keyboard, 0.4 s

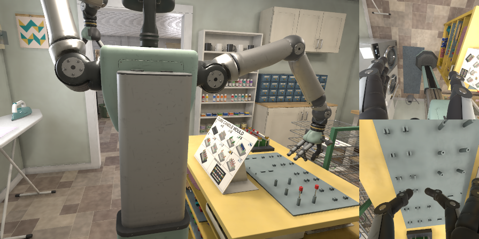R 655 446 971, -4 100 2, -98 -4 -21, 24, tips 0 -22 145, 23 103 129, 0 20 147, -23 102 129. L -446 -3 1144, 0 100 0, 97 0 23, 126, tips 0 76 145, 23 -74 147, 0 -74 147, -23 -74 147. Base. Camera 1432, 1 26 96, 100 -3 0

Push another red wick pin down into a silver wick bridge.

R> a23 f2 s72 q1 l1 z3 thumb 0 -1 0 middle 0 1 0 L> d1 s1
